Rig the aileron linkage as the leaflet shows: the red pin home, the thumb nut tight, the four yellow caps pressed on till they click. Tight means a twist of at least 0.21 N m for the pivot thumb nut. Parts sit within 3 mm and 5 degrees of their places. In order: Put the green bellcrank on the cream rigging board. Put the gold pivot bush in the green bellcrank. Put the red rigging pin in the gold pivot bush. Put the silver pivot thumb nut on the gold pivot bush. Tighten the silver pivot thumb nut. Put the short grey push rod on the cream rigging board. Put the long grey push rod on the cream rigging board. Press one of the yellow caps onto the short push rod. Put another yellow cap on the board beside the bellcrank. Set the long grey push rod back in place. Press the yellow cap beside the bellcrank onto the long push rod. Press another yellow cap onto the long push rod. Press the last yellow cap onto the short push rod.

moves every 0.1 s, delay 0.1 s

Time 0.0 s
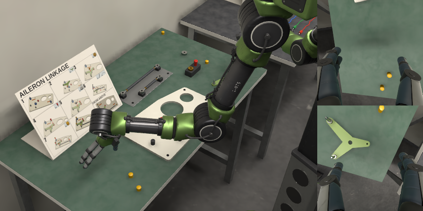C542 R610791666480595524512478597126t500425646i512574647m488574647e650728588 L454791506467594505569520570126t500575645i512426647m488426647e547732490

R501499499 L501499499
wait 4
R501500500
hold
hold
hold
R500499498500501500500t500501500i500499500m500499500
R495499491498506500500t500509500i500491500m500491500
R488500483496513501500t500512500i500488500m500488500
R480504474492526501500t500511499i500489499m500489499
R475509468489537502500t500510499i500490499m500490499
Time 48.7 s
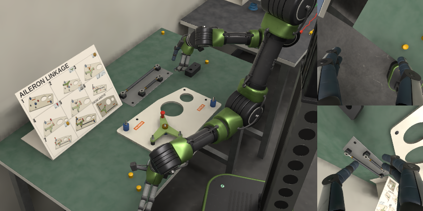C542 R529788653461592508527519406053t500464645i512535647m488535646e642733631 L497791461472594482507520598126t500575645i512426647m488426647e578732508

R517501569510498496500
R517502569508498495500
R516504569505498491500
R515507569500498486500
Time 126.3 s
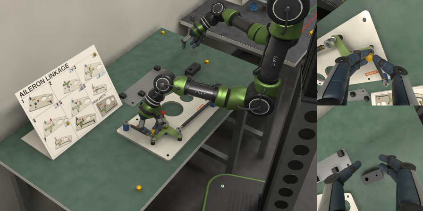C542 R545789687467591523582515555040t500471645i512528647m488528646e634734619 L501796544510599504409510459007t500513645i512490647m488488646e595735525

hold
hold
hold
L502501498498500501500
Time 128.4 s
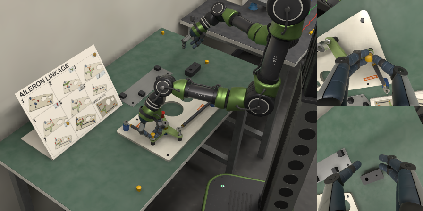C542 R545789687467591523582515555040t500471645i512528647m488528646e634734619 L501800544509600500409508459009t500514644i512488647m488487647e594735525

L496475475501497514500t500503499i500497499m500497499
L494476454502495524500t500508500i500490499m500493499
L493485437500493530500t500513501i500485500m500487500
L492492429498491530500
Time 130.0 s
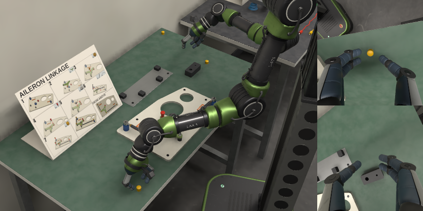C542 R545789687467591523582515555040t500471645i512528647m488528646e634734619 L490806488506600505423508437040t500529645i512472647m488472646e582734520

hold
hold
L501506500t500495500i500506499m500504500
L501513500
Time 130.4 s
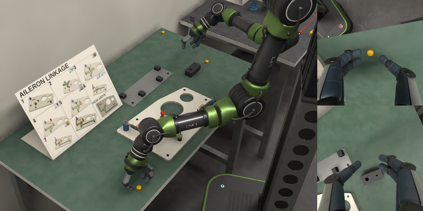C542 R544789687467591523582515555040t500471645i512528647m488528646e634734619 L490807488506600505423507437038t500528645i512473647m488473646e582734520

L500517500t500495500i500505500m500504500
L500515501t500495500i500504500m500504500
L500510501t500495500i500504500m500504500
L500507501500500500500t500495500i500505500m500504500
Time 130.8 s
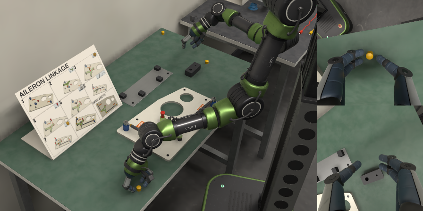C542 R545789687467591523582515555040t500471645i512528647m488528646e634734619 L489812488506600504423508437025t500521645i512479646m488478646e580733519

L501503500t500495500i500504500m500504500
Lt500495500i500504500m500504500
Lt500495500i500504500m500504500
Lt500495500i500504500m500504500
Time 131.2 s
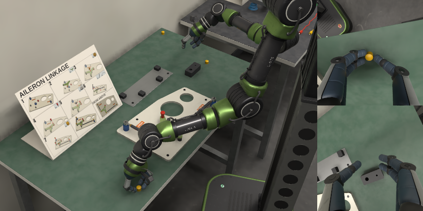C542 R545789687467591523582515555040t500471645i512528647m488528646e634734619 L489813488506600505423508437015t500515645i512484646m488483646e580733519

Lt500495500i500504500m500504500
Lt500501500i500499500m500504500
Lt500501500i500500499m500504501
Lm500504501
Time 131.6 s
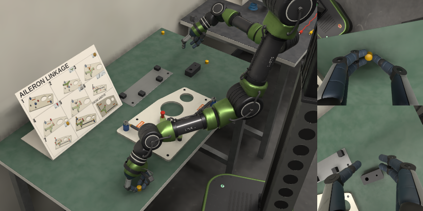C542 R545789687467591523582515555040t500471645i512528647m488528646e634734619 L489813488506600504423508437012t500514646i512485647m488487647e580733519

Lt500499500m500500499
Lt500494498i500504499m500502498
L501495501t500493497m500503498
L502486501499499502500i500505499m500504499
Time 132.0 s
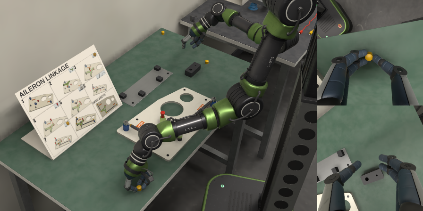C542 R545789687467591523582515555040t500471645i512528647m488528646e634734619 L489813488506600505423508437009t500513645i512485646m488487646e580733519

L507474508497498507500t500493497i500506498m500505498
L515465519495497515500i500507498m500507498
L524463532493496522500
L531468542493495526500t500492497i500508497m500507497
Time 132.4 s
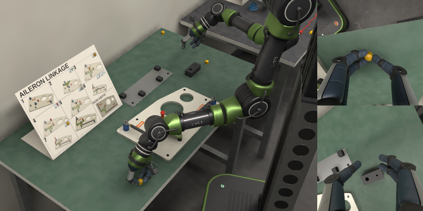C542 R544789687467592524582515555040t500471645i512528647m488528646e634734619 L492803493492600499425494434008t500512645i512486646m488488646e594735524

L536475549495494526500t500491496i500509497m500508497
L537483553499494524500t500489495i500510496
L536489554503494517500
L536494554507494508500t500490496m500508497
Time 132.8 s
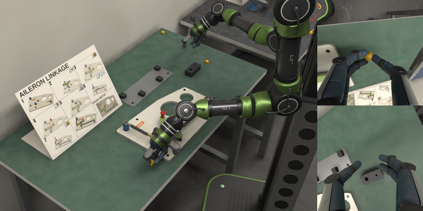C542 R545789687467591523582515555040t500471645i512528647m488528646e634734619 L503796508468594494433473431007t500512644i512486646m488488646e614734525

L535496554509494498500
L535498555511494488500
L535499556511494479500
L535500557510495473500
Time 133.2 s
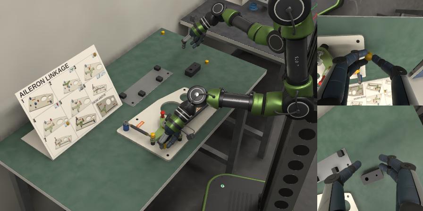C542 R545789687467591523582515555040t500471645i512528647m488528646e634734619 L516795529474597502439485423007t500512644i512486646m488489646e623731517

L533499555507496472500
L530499550505497475500
L524500539503498481500
L517502526
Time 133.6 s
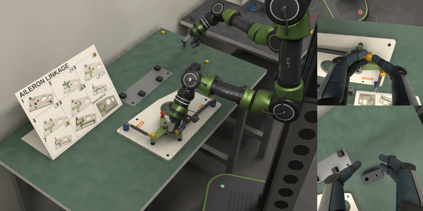C542 R545789687467592523582515555040t500471645i512528647m488528646e634734619 L527795546501600508441507420007t500512644i512486646m488489646e613734516

L510503514501499494500
hold
L502501502
hold
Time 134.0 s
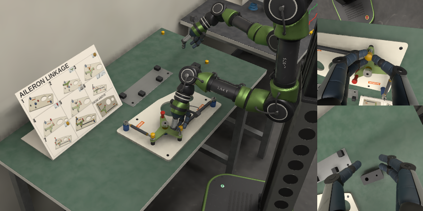C542 R545789687467591523582515555040t500471645i512528647m488528646e634734619 L529796550506599508442510419007t500512644i512486646m488489646e611734517

hold
hold
L500502500500500499500
L500505500499501498500
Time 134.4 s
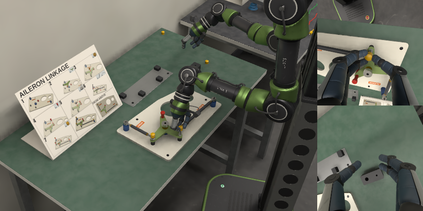C542 R545789687467591523582515555040t500471645i512528647m488528646e634734619 L529796550507599508442511419007t500512644i512486646m488489646e610734517

L500507500
L501509500
L501511499
L501513499t500492497i500511496
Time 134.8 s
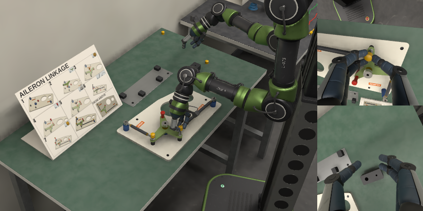C542 R545789687467591523582515555040t500471645i512528647m488528646e634734619 L529797550508599508442511420006t500511644i512486646m488489645e609734518

L501514499t500490496i500509498
L502516499
L501517499
L501518499
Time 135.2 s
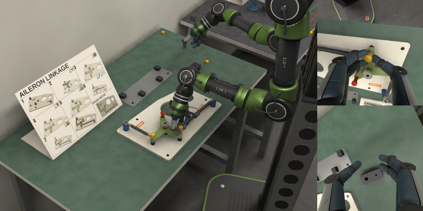C542 R545788687467591523582516555040t500471645i512528647m488528646e634734619 L529798550508599508441511420006t500511644i512486646m488490643e609734518

hold
L501517498
hold
hold
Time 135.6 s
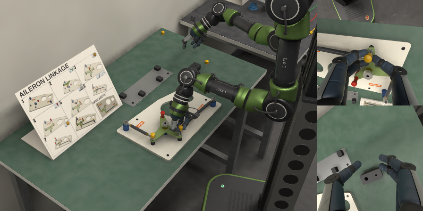C542 R545789687467591523582516555040t500471645i512528647m488528646e634734619 L529798550507599509441511420005t500511644i512485646m488491641e609734518

L502511498
L502507498
L502504498
L502500498
